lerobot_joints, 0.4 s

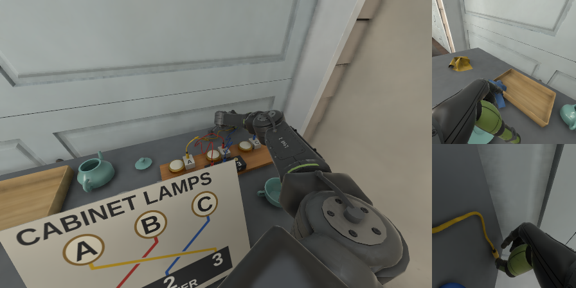R joints 82 45 -112 42 -142 56 -139, 596 -644 24, -25 -70 -67, 91 -41 9, 12, tips 15 28 124, 15 66 126, 6 43 74, -10 40 66, -21 39 60. L joints 83 95 -73 117 75 -48 83, 479 399 225, 43 -55 -72, -77 -63 2, 64, tips 15 7 124, 15 -100 125, 6 -43 74, -10 -40 66, -21 -39 59. Torso joints 346. Base. Head -40 40. Camera 87 -55 524, 59 -49 -64, -64 -77 0
{"right_j1.pos": 82.2, "right_j2.pos": 45.0, "right_j3.pos": -112.0, "right_j4.pos": 42.4, "right_j5.pos": -142.2, "right_j6.pos": 55.6, "right_j7.pos": -138.6, "right_grip.pos": 12, "right_thumb_x.pos": 15.2, "right_thumb_y.pos": 28.0, "right_thumb_z.pos": 124.4, "right_index_x.pos": 15.0, "right_index_y.pos": 65.9, "right_index_z.pos": 125.9, "right_middle_x.pos": 6.4, "right_middle_y.pos": 43.3, "right_middle_z.pos": 74.5, "right_ring_x.pos": -9.7, "right_ring_y.pos": 39.9, "right_ring_z.pos": 65.8, "right_little_x.pos": -21.5, "right_little_y.pos": 39.1, "right_little_z.pos": 59.9, "left_j1.pos": 83.0, "left_j2.pos": 95.4, "left_j3.pos": -72.9, "left_j4.pos": 116.9, "left_j5.pos": 75.2, "left_j6.pos": -47.6, "left_j7.pos": 83.5, "left_grip.pos": 67, "left_thumb_x.pos": 15.2, "left_thumb_y.pos": 7.4, "left_thumb_z.pos": 124.5, "left_index_x.pos": 14.8, "left_index_y.pos": -100.3, "left_index_z.pos": 125.4, "left_middle_x.pos": 6.5, "left_middle_y.pos": -43.4, "left_middle_z.pos": 74.3, "left_ring_x.pos": -9.7, "left_ring_y.pos": -39.9, "left_ring_z.pos": 65.9, "left_little_x.pos": -20.9, "left_little_y.pos": -39.1, "left_little_z.pos": 59.1, "t1.pos": 345.8, "forward.pos": 0.0, "left.pos": 0.0, "turn_left.pos": 0.0, "pan.pos": -40.0, "tilt.pos": 40.1}

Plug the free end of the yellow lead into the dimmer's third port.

{"right_j1.pos": 80.2, "right_j2.pos": 44.0, "right_j3.pos": -112.2, "right_j4.pos": 41.0, "right_j5.pos": -142.6, "right_j6.pos": 54.6, "right_j7.pos": -136.8, "right_grip.pos": 12, "right_thumb_x.pos": 15.0, "right_thumb_y.pos": 27.7, "right_thumb_z.pos": 124.4, "right_index_x.pos": 14.9, "right_index_y.pos": 65.6, "right_index_z.pos": 125.9, "right_middle_x.pos": 5.5, "right_middle_y.pos": 43.5, "right_middle_z.pos": 74.1, "right_ring_x.pos": -9.6, "right_ring_y.pos": 40.0, "right_ring_z.pos": 66.5, "right_little_x.pos": -21.3, "right_little_y.pos": 39.1, "right_little_z.pos": 60.0, "left_j1.pos": 83.1, "left_j2.pos": 95.3, "left_j3.pos": -72.9, "left_j4.pos": 116.9, "left_j5.pos": 75.1, "left_j6.pos": -47.6, "left_j7.pos": 83.6, "left_grip.pos": 67, "left_thumb_x.pos": 14.4, "left_thumb_y.pos": 7.6, "left_thumb_z.pos": 124.5, "left_index_x.pos": 14.8, "left_index_y.pos": -101.3, "left_index_z.pos": 125.4, "left_middle_x.pos": 6.4, "left_middle_y.pos": -43.3, "left_middle_z.pos": 74.3, "left_ring_x.pos": -9.8, "left_ring_y.pos": -39.9, "left_ring_z.pos": 65.9, "left_little_x.pos": -20.7, "left_little_y.pos": -39.0, "left_little_z.pos": 59.1, "t1.pos": 345.8, "forward.pos": 0.0, "left.pos": 0.0, "turn_left.pos": 0.0, "pan.pos": -40.0, "tilt.pos": 40.1}
